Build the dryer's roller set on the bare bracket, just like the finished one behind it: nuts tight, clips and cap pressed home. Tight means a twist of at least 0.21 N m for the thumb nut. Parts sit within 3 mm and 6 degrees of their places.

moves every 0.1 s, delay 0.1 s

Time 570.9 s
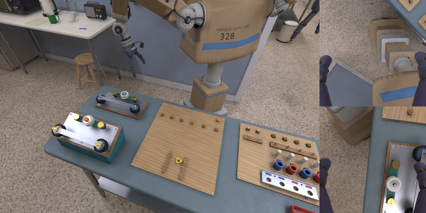C545 R474640467539591487470499404126t500426646i500574647e468526457 L664577438500600500407500463126t500575646i500426647e697509483

R506502516496502487500e502509558
R506503515497501486500e501518547
R506503513497502486500e500522538
R505502512497502488500e499522529
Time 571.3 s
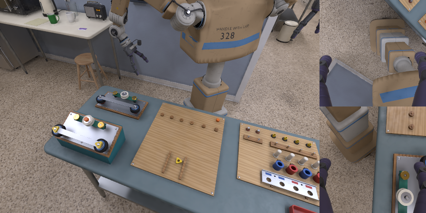C545 R478642475558578478466499406126t500426646i500574647e469533480 L664577439500600500407500463126t500575646i500426647e697510483

R505501510498501491500e498519520
R504501507499500494500e498514512
R503500505500500496500
hold
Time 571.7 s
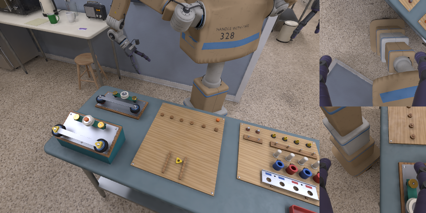C545 R479642478566571475464500407126t500426646i500574647e468540486 L664577439500600500407500463126t500575646i500426647e697509483

hold
hold
hold
hold
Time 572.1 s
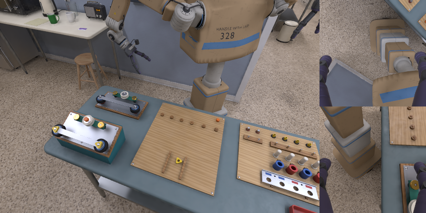C545 R479642478566571475464501407126t500426646i500574647e468540486 L664577439500600500407500463126t500575646i500426647e697509483

R501499500
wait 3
L502499501500501500500
L502500501499503500500e499498505
L502500501499505501500
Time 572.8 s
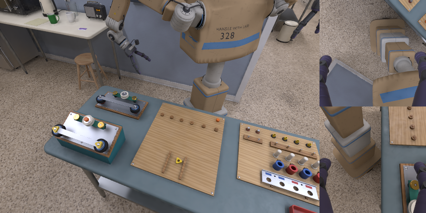C545 R479643477566571476465501407126t500426646i500574647e468540486 L664577439500600499406500465126t500575646i500426647e697509484

L502499501499507501500e499497508
L503499501498508501500
L503499502498510501500e500496512
L504499502498512501500
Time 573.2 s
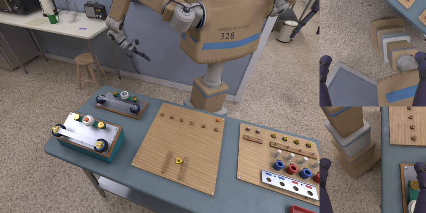C545 R479643478566571476464501407126t500426646i500574647e468540486 L664577439499600498403498475126t500575646i500426647e697508488

L505499502497514501500
L505499501497515501500
L505499502497515501500
L504499502497515501500
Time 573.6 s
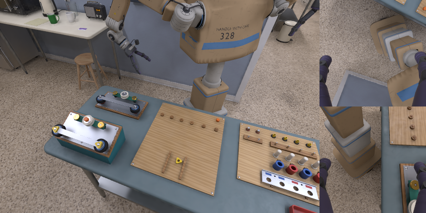C545 R479643478566571476464501407126t500426646i500574647e468540486 L666577439497600494400496496126t500575646i500426647e700508491

L504499501497515501500
L504499501497515501500
L504500501497515501500
L504500502497515501500
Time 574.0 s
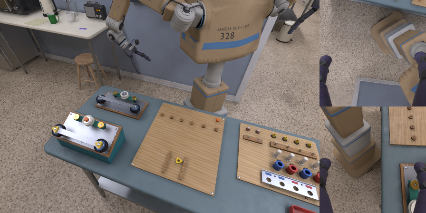C545 R479643478566571476464501407126t500426646i500574647e468540486 L667577439493599491402495520126t500575646i500426647e703510494

L505499502498515501500
L505499501498515502500
L505500501497515502500
L504500501497515501500
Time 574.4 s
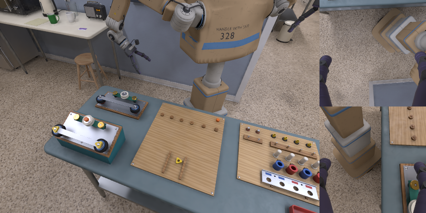C545 R479643478566571476464501407126t500426646i500574647e468540486 L669577440489599489409494542126t500575646i500426647e706512496

L504499501497515501500
L504499501497515501500
L505499502497515501500
L505499502498515501500
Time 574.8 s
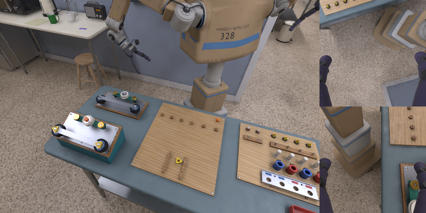C545 R479643478566571476464501407126t500426646i500574647e468540486 L670577440484598487424496565126t500575646i500426647e709514498

L504499501498515501500
L504499500497515501500
L503500500497514501500e495494512
L502500501498511501500e477478523
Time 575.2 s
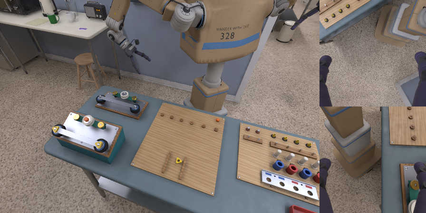C545 R480642478566571476464501407126t500426646i500574647e468540486 L672577440480597488441498581126t500575646i500426647e709514501

L502499501499507500500e477479520
R500499501 L501498502499503500500
L500499501
L501500500499500501500
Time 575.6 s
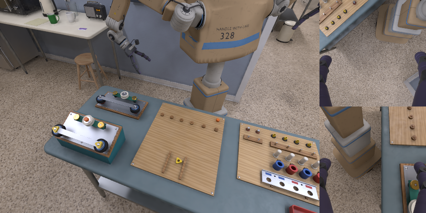C545 R479643478566571475464501407126t500426646i500574647e468540486 L671577441479597488446498584126t500575646i500426647e703509506

hold
L501500500500501500500
hold
hold
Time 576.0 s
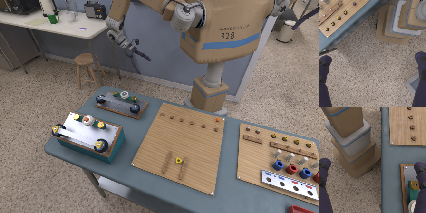C545 R480642478566571475464501407126t500426646i500574647e468540486 L671577440478597488447499585126t500575646i500426647e703509506

hold
hold
hold
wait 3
L502502501500497500500
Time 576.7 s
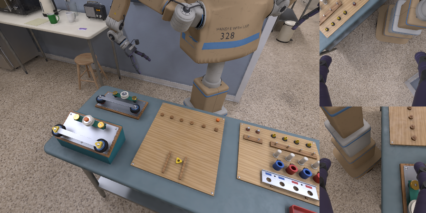C545 R480642478566571475464501407126t500426646i500574647e468540486 L671577440479597488446499584126t500575646i500426647e703509506

L504506501501493500500
L505509500502490500500e508506495
L505513499502487500500e511509491
L505515499503485499500e512511490
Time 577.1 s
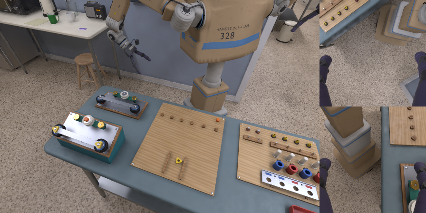C545 R480642478566571475464501407126t500426646i500574647e468540486 L673582440481597487433496574126t500575646i500426647e706511504

L506516500503483499500
L506517500503482499500e511511490
L506517501503483499500e512512488
L506518501503483499500e510512488
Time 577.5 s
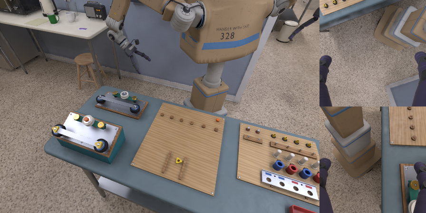C545 R480642478566571475464501407126t500426646i500574647e468540486 L675589440485598488418494556126t500575646i500426647e711516499

L506517500502483499500e508512488
L506517500503482499500
L506516500503482499500e505508489
L505516500503483499500
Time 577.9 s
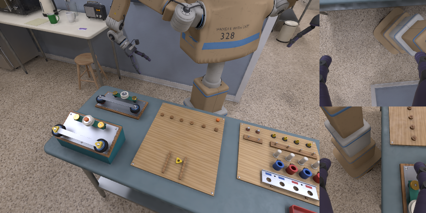C545 R480642478566571476464501407126t500426646i500574647e468540486 L678597440490599489405494532126t500575646i500426647e714521494

L505517500503483499500
L505517500503483499500
L505517500503483499500
L506517501503483499500
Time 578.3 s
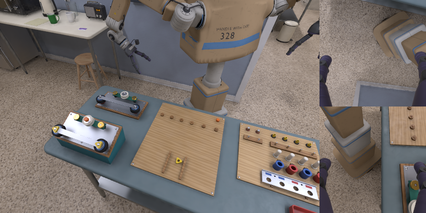C545 R480642478566571476464501407126t500426646i500574647e468540486 L679605440494599492400494506126t500575646i500426647e715523489

L506517501502483499500
L506516501502482499500
L505516501503482499500
L505516500503483499500
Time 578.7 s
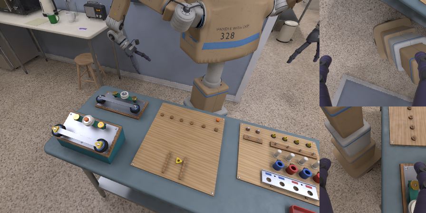C545 R480642478566571475464501407126t500426646i500574647e468540486 L682614440497600496403496475126t500575646i500426647e715526485

L505516500503483499500e498504489
L505515500503483499500
L505515500502483499500
L505516500502483500500
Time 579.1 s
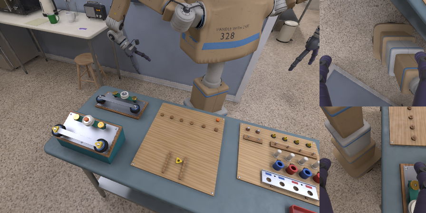C545 R480642478566571476464501407126t500426646i500574647e468540486 L684621439499600499413499451126t500575646i500426647e715529480

L505516501501482502500
L505515502500483502500e511519499
L506516502500483503500
L507516502500483503500
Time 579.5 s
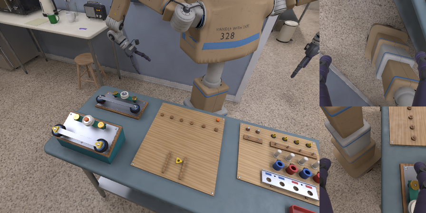C545 R480642478566571476464501407126t500426646i500574647e468540486 L686628440496600500427497432126t500575646i500426647e719536479

L506516502500482503500
L505516502500482503500
L505515502500483503500
L505514503500483503500e510520506
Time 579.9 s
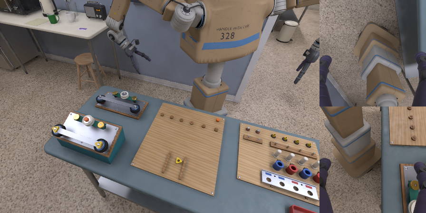C545 R480642478566571476464501407126t500426646i500574647e468540486 L688635440491600499448495415126t500575646i500426647e723543480

L505515504500483503500
L506515504500483503500
L506515504501482503500
L506514504500483503500
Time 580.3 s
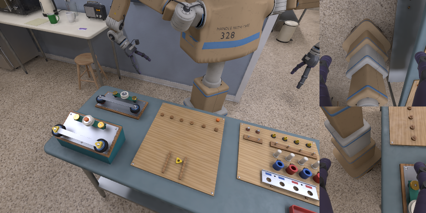C545 R480642478566571476464501407126t500426646i500574647e468540486 L690642441487599498473494404126t500575646i500426647e726550483

L506514504500483502500
L506515505500483502500
L505515505500483503500
L505515506500483503500e506518514
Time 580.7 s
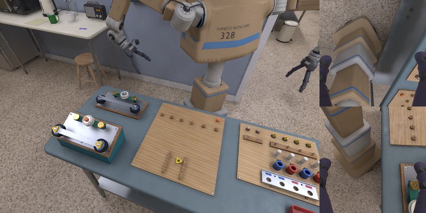C545 R480642478566571476464501407126t500426646i500574647e468540486 L693650443484599494503494400126t500575646i500426647e729556488

L506514506500482503500
L506514506500482503500
L505514506500483503500
L505514506500483503500
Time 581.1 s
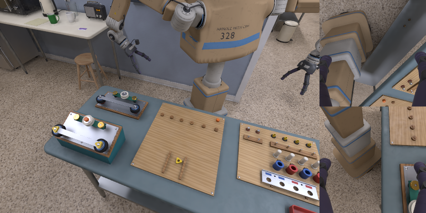C545 R480642478566571476464501407126t500426646i500574647e468540486 L695657445482598490530496405126t500575646i500426647e731562494

L505514506501483503500
L504514506501482503500
L504513505500483503500
L504512505500484502500
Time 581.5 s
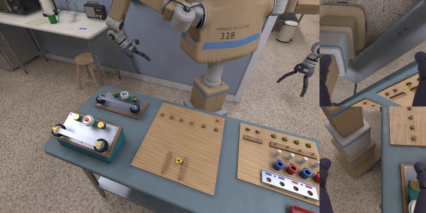C545 R480642478566571476464501407126t500426646i500574647e468540486 L697663448480597486554499416126t500575646i500426647e732567499

L503510505500486502500
L502508504500489502500
L502506503500492501500
hold
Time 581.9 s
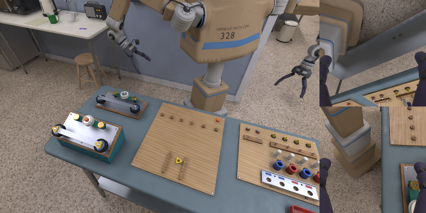C545 R480642478566571475464501407126t500426646i500574647e468540486 L698667449481597483566500425126t500575646i500426647e732569501

hold
hold
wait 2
L498499500
hold
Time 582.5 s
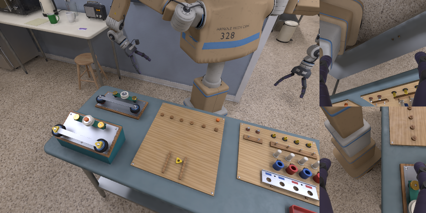C545 R480642478566571475464501407126t500426646i500574647e468540486 L698667449481597483566500425126t500575646i500426647e732569502

hold
L500499500
hold
R500499500
R498499499499497501500
R495499497498494503500
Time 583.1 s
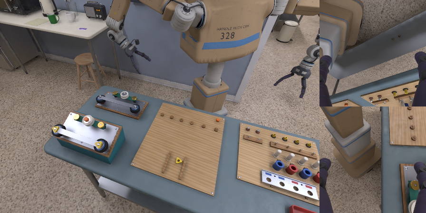C545 R479642478566571476466500406126t500426646i500574647e468540485 L698667449481597483566500425126t500575646i500426647e732569501

R492499494498491505500
R490499492497489506500
R487498492496487507500
R485498492496485508500
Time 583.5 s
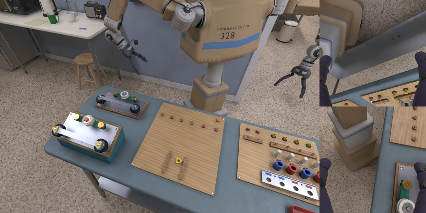C545 R474642474562577485486492401126t500426646i500574647e466537480 L698667449481597483566500425126t500575646i500426647e732569501

R484498493496485509500
R485498493496485509500
R485498493496484508500
R485499493496484508500
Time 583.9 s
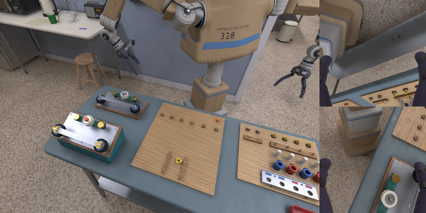C545 R467642471554584495511486402126t500426646i500574647e466534472 L698667449481597483566500425126t500575646i500426647e732569501

R484499493496485509500
R484499494496485509500
R484499496496485508500
R483499496496485508500
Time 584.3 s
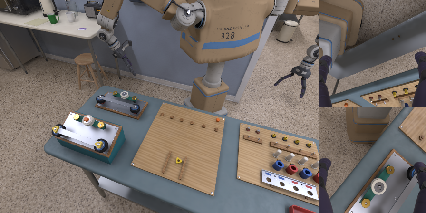C545 R459642469544590501535484408126t500426646i500574647e466531466 L698667449481597483566500425126t500575646i500426647e732569501

R483499496496485509500
R483499496496484509500
R483499497496485508500
R483499497496485509500
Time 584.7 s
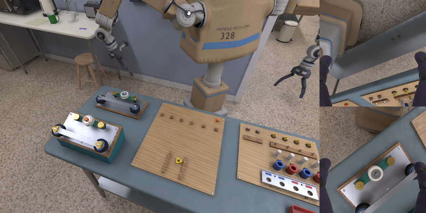C545 R451643467531595504558485420126t500426646i500574647e466529462 L698667449481597483566500425126t500575646i500426647e732569501

R483498498496484509500
R483498498496484509500
R482498498496485509500
R482499499496485508500
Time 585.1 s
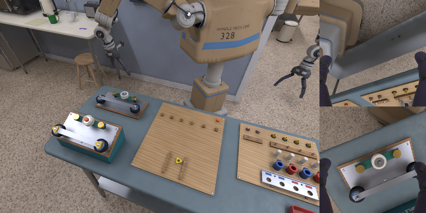C545 R443642466517598504577489437126t500426646i500574647e468527460 L698667449481597483566500425126t500575646i500426647e732569501

R481499500496485508500
R482498501496485509500
R482498501496484509500
R482499502497484508500
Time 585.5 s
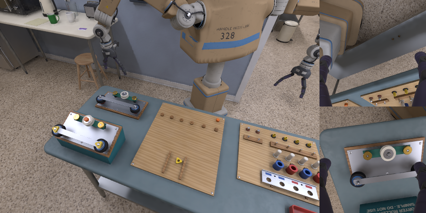C545 R434642466504600502591497458126t500426646i500574647e468526460 L698667449481597483566500425126t500575646i500426647e732569501

R481500501500485507500
R480499500503484505500
R480499501505484504500
R480499502506484504500
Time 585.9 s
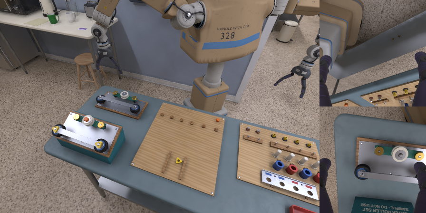C545 R426642466497600506597504478126t500426646i500574647e466528457 L698667449481597483566500425126t500575646i500426647e732569501

R480500503506484504500
R480500504507484503500
R479499504507483503500
R478499504506483504500
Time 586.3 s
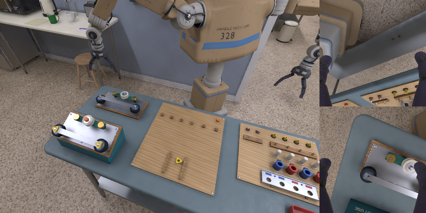C545 R417643467490599514599509504126t500426646i500574647e464532450 L698667449481597483566500425126t500575646i500426647e732569501

R479499504506484504500
R479499504507484504500
R478499504507483504500
R478499505507484503500
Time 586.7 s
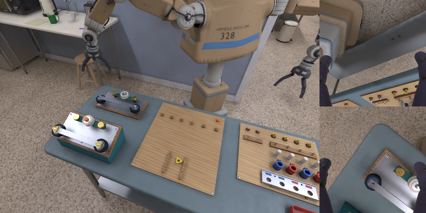C545 R405643469480596521593512533126t500426646i500574647e463536445 L698667449481597483566500425126t500575646i500426647e732569501

R478499505507484503500
R478498505506484504500
R477498507506484504500
R477499508506484504500
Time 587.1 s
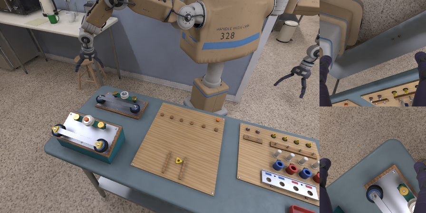C545 R396642471471593524583512554126t500426646i500574647e461542443 L698667449481597483566500425126t500575646i500426647e732569501

R478500508506484504500
R477500509507483504500
R476499508507483503500
R475497506506483504500e495508516
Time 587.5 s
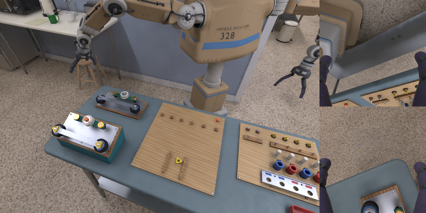C545 R385643474461589525566509574126t500426646i500574647e459549443 L698667449481597483566500425126t500575646i500426647e732569501

R476497507506484504500e495502533
R477498511507484504500
R480500512506486503500
R481499511505487503500
